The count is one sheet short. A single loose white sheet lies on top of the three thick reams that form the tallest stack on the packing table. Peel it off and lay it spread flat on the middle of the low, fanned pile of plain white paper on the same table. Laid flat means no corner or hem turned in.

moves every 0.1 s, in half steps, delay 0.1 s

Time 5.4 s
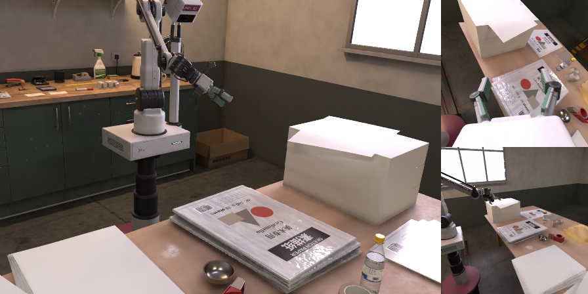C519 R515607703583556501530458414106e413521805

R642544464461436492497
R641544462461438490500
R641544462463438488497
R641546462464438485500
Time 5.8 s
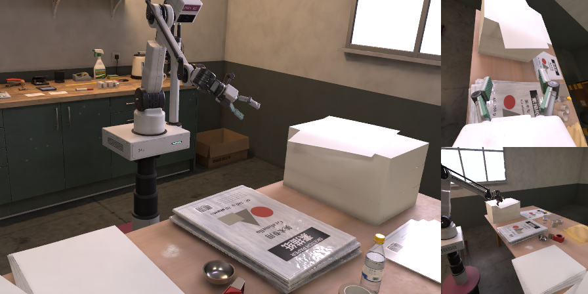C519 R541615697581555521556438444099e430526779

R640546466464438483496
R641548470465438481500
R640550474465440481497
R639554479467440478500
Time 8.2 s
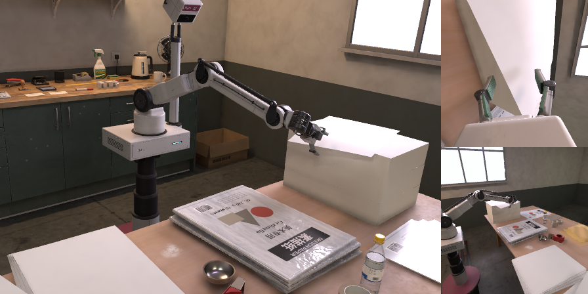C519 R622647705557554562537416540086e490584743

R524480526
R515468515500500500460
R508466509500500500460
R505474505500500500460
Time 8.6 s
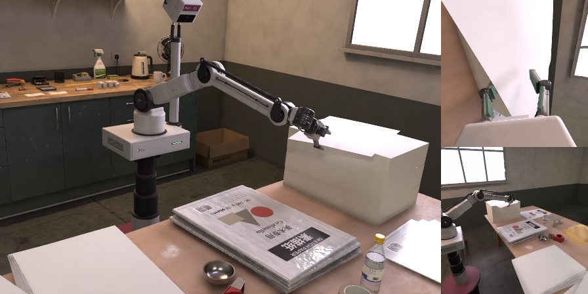C519 R626644709556554562537416540060e492584746

R503486503500500500460
R502494502500500500462
hold
R500500500
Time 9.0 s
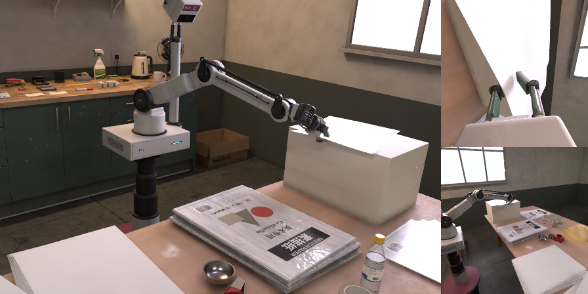C519 R627641710556554562537416540003e492583747

hold
hold
R498490502
R497476505498502498500
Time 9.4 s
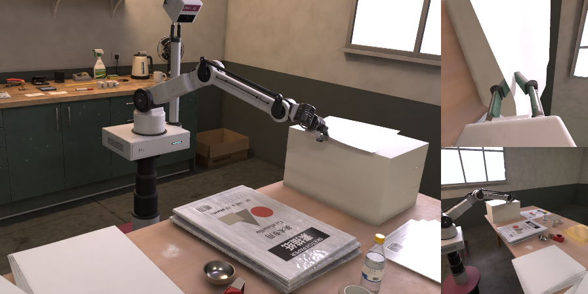C519 R627641710556554562537416540002e492583747

R497452507
R496430509498502500500
R497410513498504502500
R493392516498504502500
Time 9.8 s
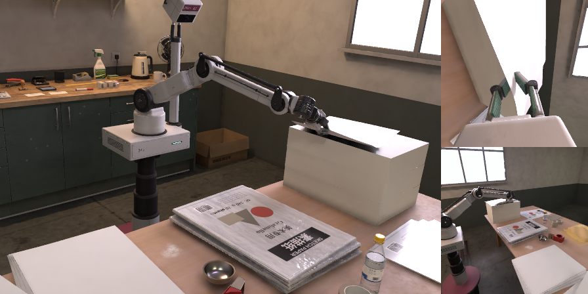C519 R626632711557555561538417541002e490578748

R489380517498506502500
R485376515497508503500
R481376514497510503500
R474374514497512503500
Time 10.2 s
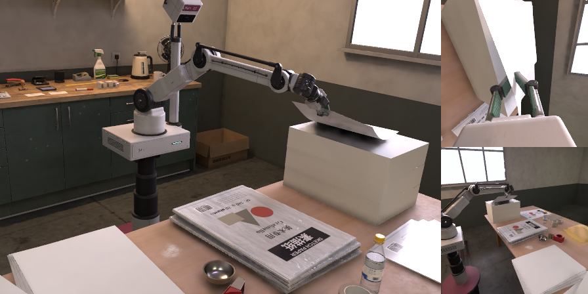C519 R624610714558558557541418541002e485568753

R470372511498514502500
R465372509498516502500
R463372510498518502500
R463374510498522502500
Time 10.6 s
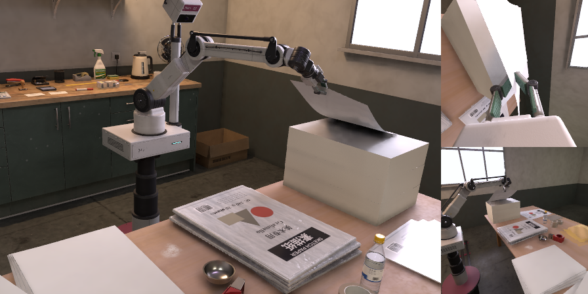C519 R619587716561560551546420538002e478556759

R461374508497526503500
R457376507497530503500
R452378506498534502500
R452384504498536502500
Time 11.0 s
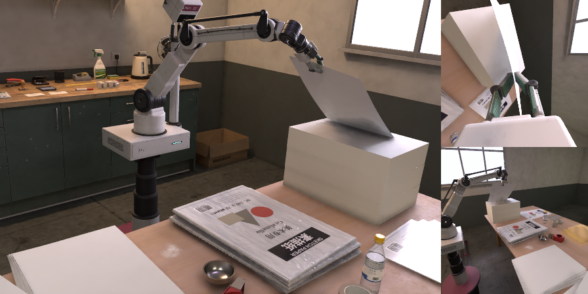C519 R611564717567562539554422532002e468545766

R456396503498534502500
R462412502498530500500
R472434502498524500500
R480454500500516500500
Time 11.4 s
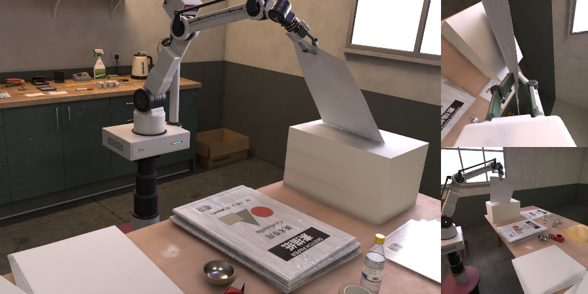C519 R604546718573564525560423521002e458536774

R490476500500508500500
hold
hold
hold
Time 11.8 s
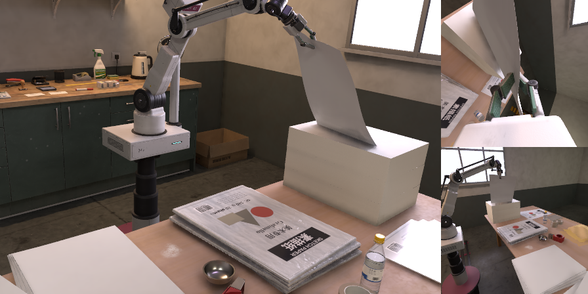C519 R602542718574564520561423518002e455534776

hold
hold
hold
hold
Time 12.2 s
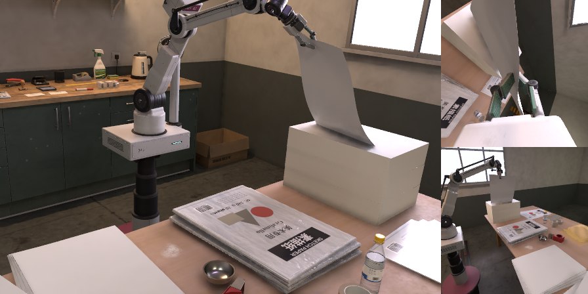C519 R602542718574564521561423518002e455534776

B500499500
B500495500
B500490500
B500485500
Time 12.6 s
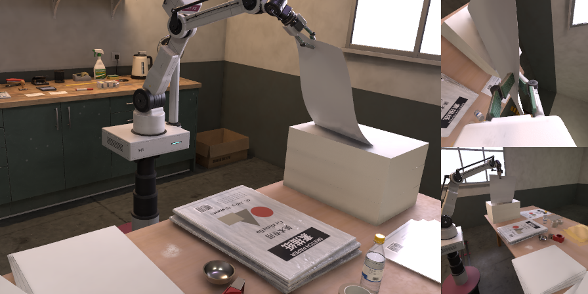C519 R601542717574564521561423518002e454534776

B500481500
B500477500
B500473500
B500468500
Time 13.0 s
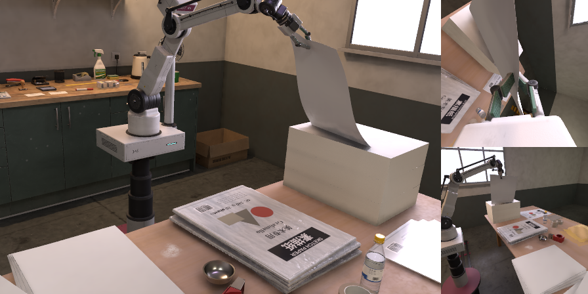C519 R594542711574564521561423518002e448534770

B500464501
B500461501
B500457500
B500453500
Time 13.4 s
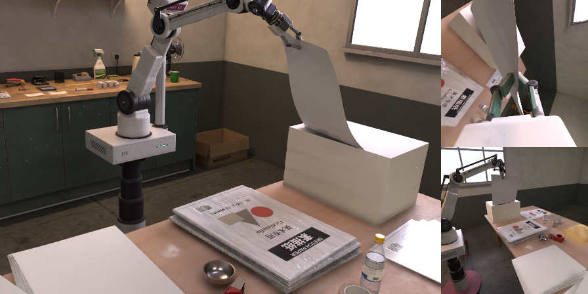C519 R582542700574564521561423518002e437534760

B499449500
B499446501
B500443501
B500441500
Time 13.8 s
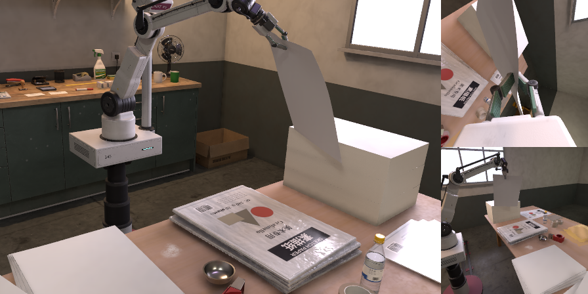C519 R565542685574564521561423518002e420534745

B500438500
B499435501
B499433501
B500432500
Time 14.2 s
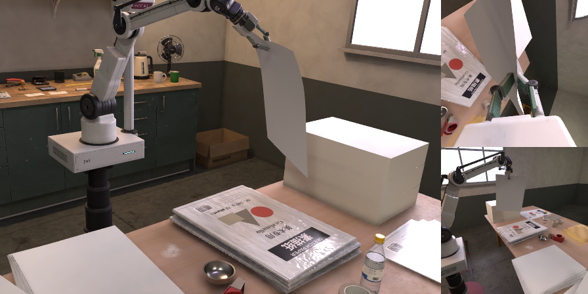C519 R544542667574564521561423518002e400534727

B499430500
B499428501
B500427501
B499427500
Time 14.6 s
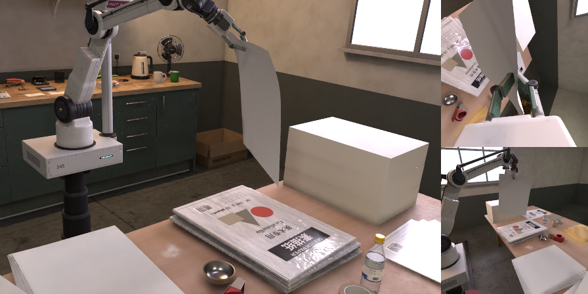C519 R521542646574564521561423518002e377534706

B499427500
B500426501
B499426501
B499426500
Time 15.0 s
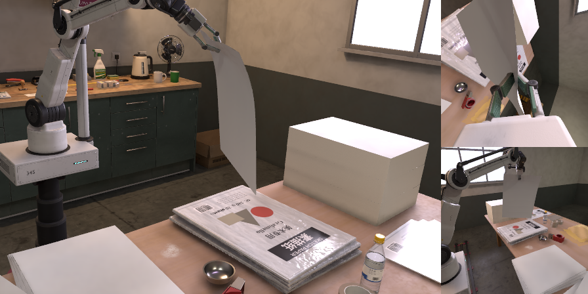C519 R497542624574564521561423518002e353534685

B499427500
B499428501
B499429501
B499430501
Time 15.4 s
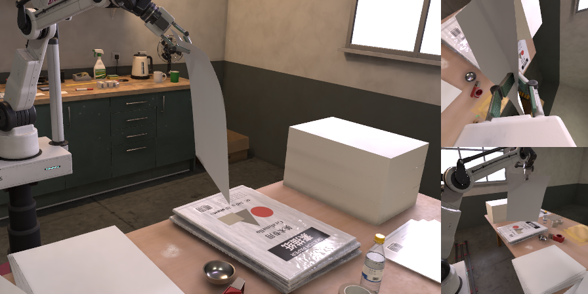C519 R473542603574564521561423518002e329534663

B499432500
B499434500
B500436500
B499438501
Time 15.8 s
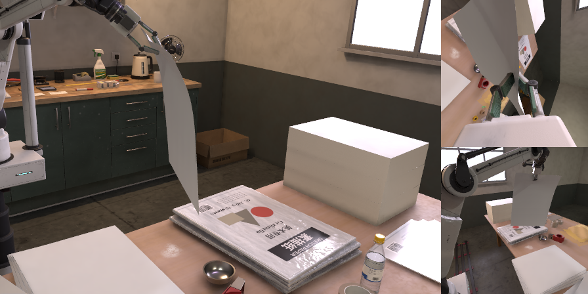C519 R451542583574564521561423518002e306534643

B498441501
B499445500
B500448500
B500451500
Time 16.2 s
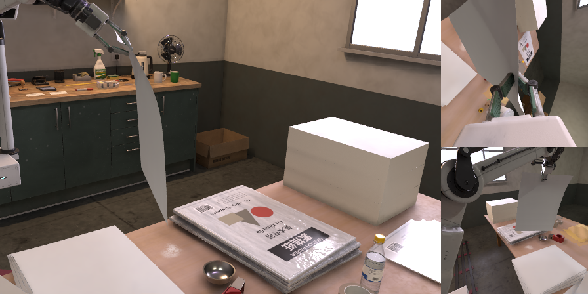C519 R432542566574564521561423518002e287534625

B499454501
B499458501
B499462500
B499466500
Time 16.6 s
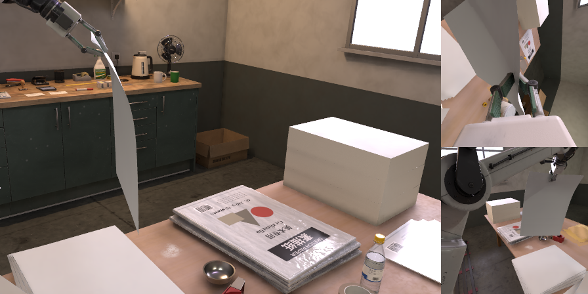C519 R417542554574564522561423518002e272534612

B500469500
B500474500
B499478500
B499483500
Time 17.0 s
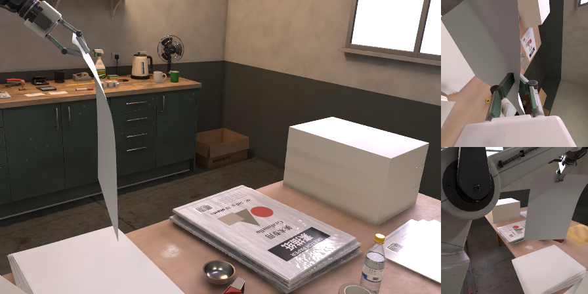C519 R408542545574564522561423518002e262534602

B500487500
B500492500
hold
hold
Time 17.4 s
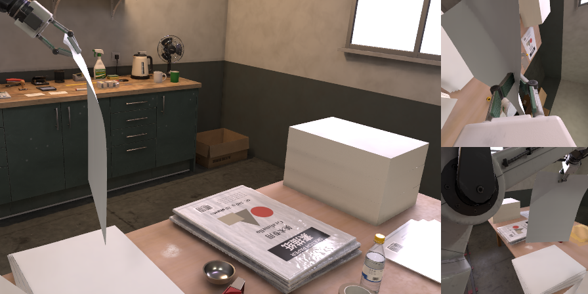C519 R404542542574564522561423518002e257534598

hold
R500500500
hold
hold
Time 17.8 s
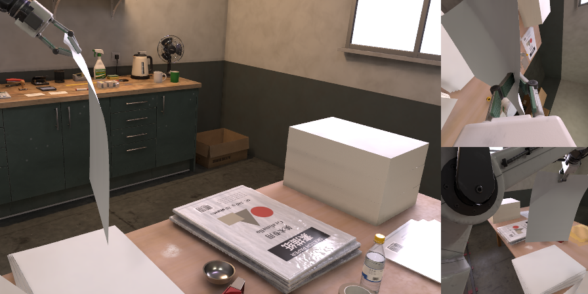C519 R404542542574564522561423518002e257534598

hold
hold
hold
R505504495500504500500
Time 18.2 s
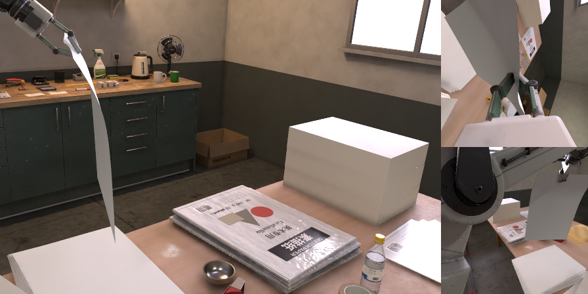C519 R404542542574564522561423518002e257534598

R510508490500510498500
R520514479499518496500
R529520471499524494500
R539526461499532494500
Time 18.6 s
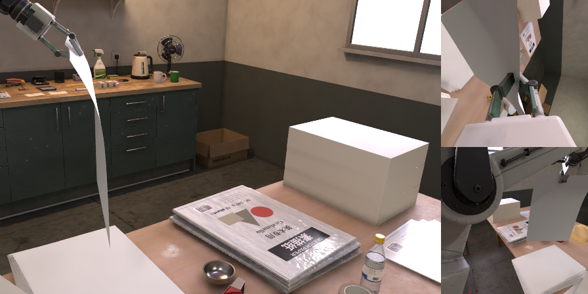C519 R407544540576563516561422514002e257534599

R545532454497540495500
R548536449496544493500
R550538448496546491500
R550538446496546491500
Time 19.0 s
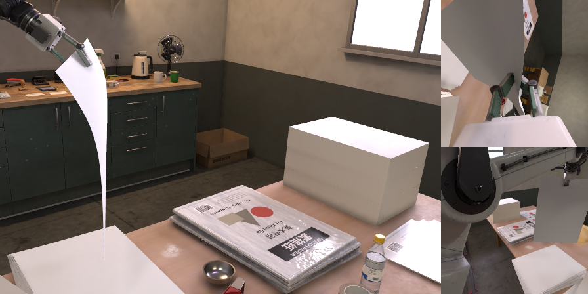C519 R415550531580560497560420501002e258534600

R550538446496546493500
R550536446498546492500
R550536446498546492500
R550536446496546491500
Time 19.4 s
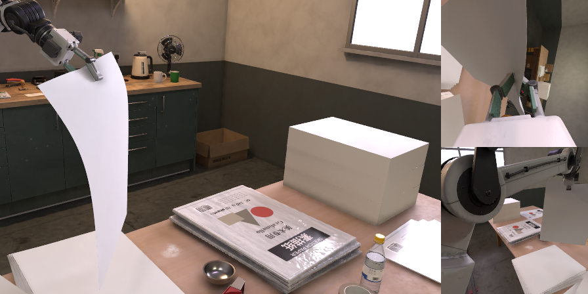C519 R424557522579556474554417486002e263537600

R550536448496546491500
R550536448496546491500
R550538448496546491500
R550540446496546493500
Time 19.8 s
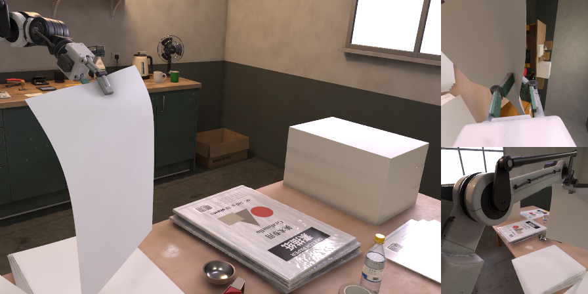C519 R433563512571551452544414473002e273543599

R548542445496544493500
R545546443496542493500
R541552444496538493500
R533560452497532495500
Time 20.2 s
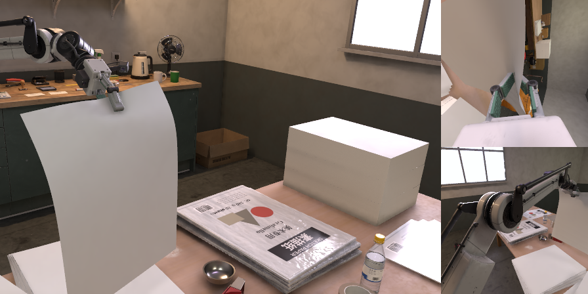C519 R442571502558548434532412464002e288556595

R524564466498526498500
R505566493500518500500
R486564521502512502500
R468562552
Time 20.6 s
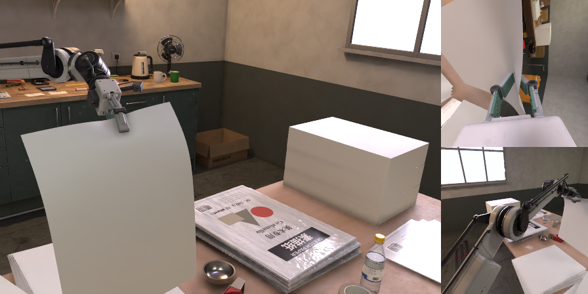C519 R445583498549546426525411461002e298569593

R455560575505504503500
R448560591507502505500
R445562598509502506500
R443566598509502506500
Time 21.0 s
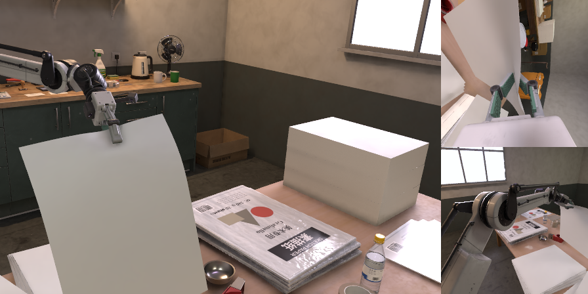C519 R437594511547548426526412459002e289556600

R445568598509502506500
R447572595508502507500
R448576591508504507500
R449582588507504505500
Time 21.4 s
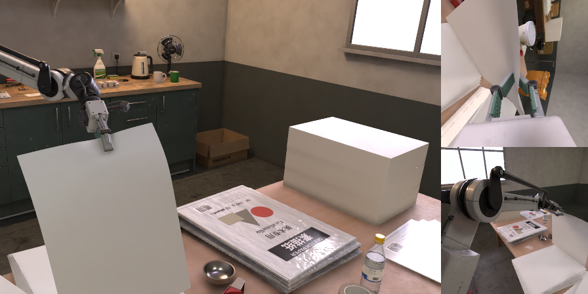C519 R427607529545553428528415455002e281546608

R451588586509502504500
R452590584509502504500
R454592581509502506500
R456594581508502507500
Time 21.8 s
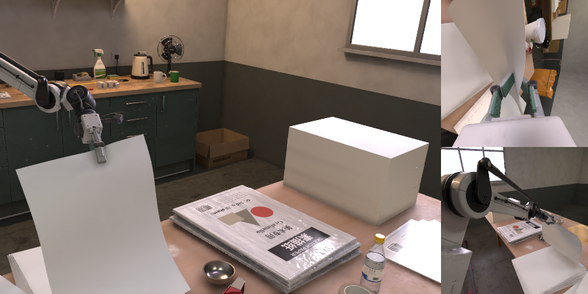C519 R418623544543556430529417451002e277542614

R455596579507502505500
R457600577507502505500
R459602574507502505500
R460602572507502505500
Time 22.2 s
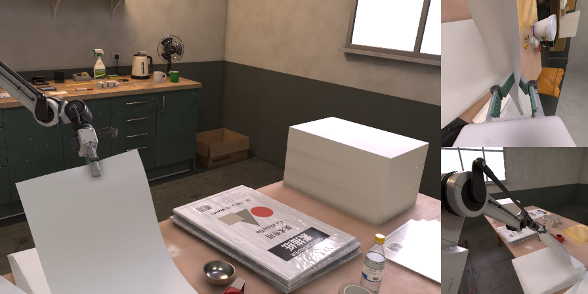C519 R410640558541560431530420448002e277541618

R460602570507502505500
R462602569507502505500
R463604567507502505500
R465604565507500505500
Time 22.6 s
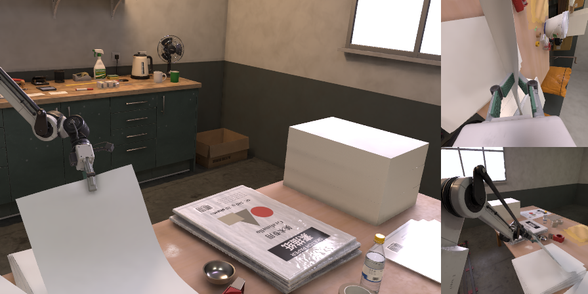C519 R403659571539563433532422446002e282544621

R464606561507500505500
R465604558507502505500
R467604558
R472598553505502503500
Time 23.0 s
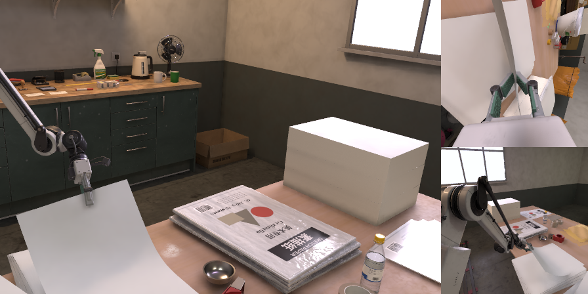C519 R396678582538566435533425443002e289550625

R473594547505502503500
R477588538505500503500
R480584533505500503500
R484578530
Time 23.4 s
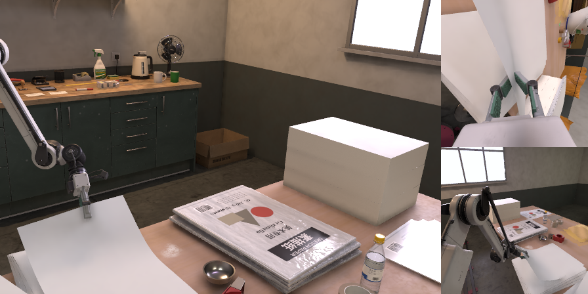C519 R391695591537568436534426442002e298559629

R485574528
R487566523502502502500
R488556519
R491540514502500502500
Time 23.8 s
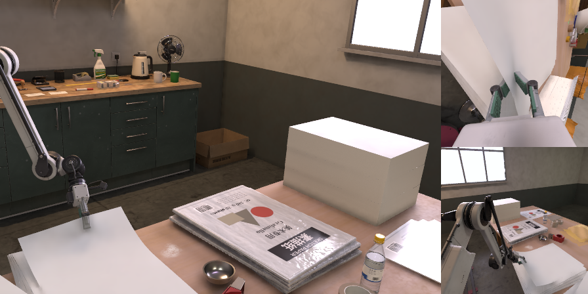C519 R389708595536568437534427441002e305568632

R494526509502500502500
R497514505
hold
hold
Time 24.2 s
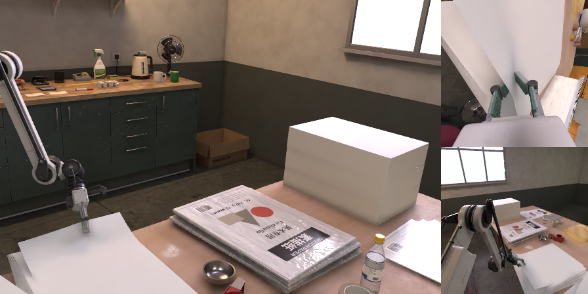C519 R388713597536569437535428440002e307572633

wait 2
R494500499500502500500
R485500497500504500500
R474500495500510500500
R466500493500512500500
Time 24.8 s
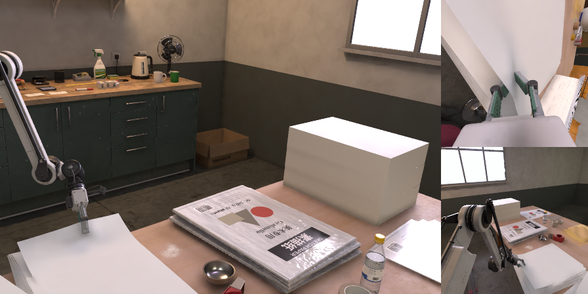C519 R387713597535569437534428439002e307572633

R468500494500512500500
R474500495500510500527
hold
hold
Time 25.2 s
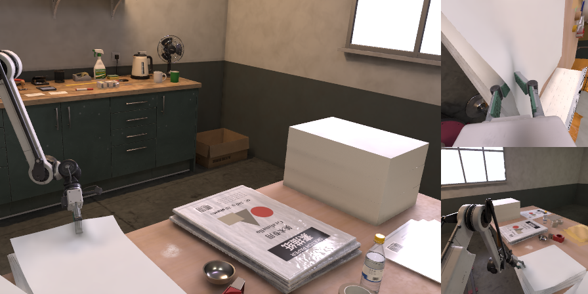C519 R381713596531569435530428437004e307571633

R498500500
hold
R500500500
R500500502
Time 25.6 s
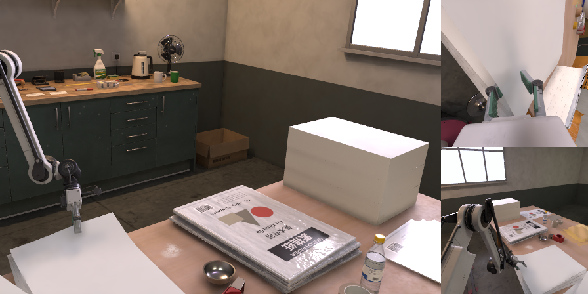C519 R380713595530569435529428437030e307571633

R500498510500498500500
R497498523
R493494544500494500500
R491492563500492500505
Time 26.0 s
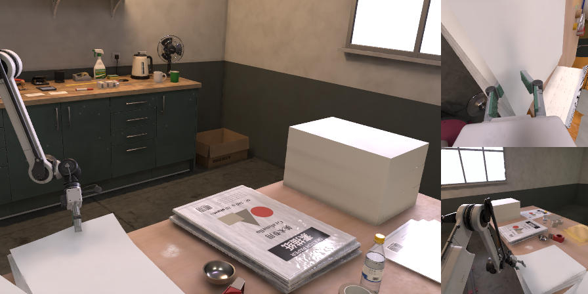C519 R380713598531569435530428437030e306571634

R490488578500490500500
R491482582500490500520
R496466578500488498500
R503444571498486498540
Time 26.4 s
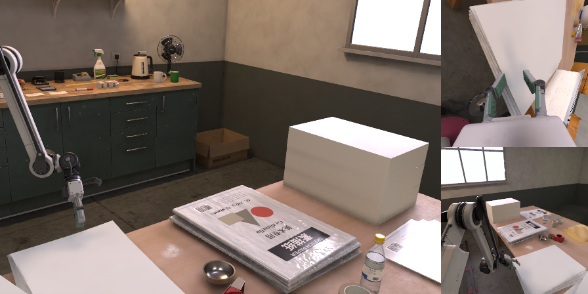C519 R378710612535569437533428439047e304568642

R513420561495486497532
R520402555495484497540
R523394548495484495540
R524396544495484495540
